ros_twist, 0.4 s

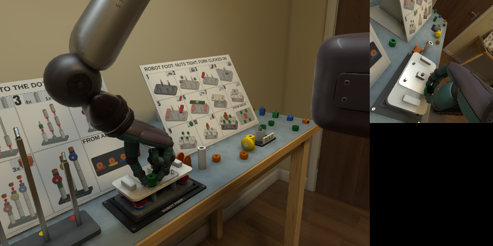R 431 156 76, 0 0 -100, -10 -100 0, 14, tips 11 31 123, 23 60 124, 6 60 124, -10 43 56, -22 42 51. Base. Camera 54 396 329, 71 -63 -31, -68 -73 -6

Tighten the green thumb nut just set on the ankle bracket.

twist: {linear: {x: -0.004, y: -0.001, z: 0.000}, angular: {x: -0.02, y: 0.01, z: -1.95}}
gripper: {position: 0.001}
thumb: {thumb_x: 0.000, thumb_y: 0.000, thumb_z: 0.000}
index: {index_x: 0.000, index_y: 0.000, index_z: 0.000}
middle: {middle_x: 0.000, middle_y: 0.000, middle_z: 0.000}
ring: {ring_x: 0.000, ring_y: 0.000, ring_z: 0.000}
little: {little_x: 0.000, little_y: 0.000, little_z: 0.000}
cmd_vel: {linear: {x: 0.001, y: 0.001}, angular: {z: 0.000}}
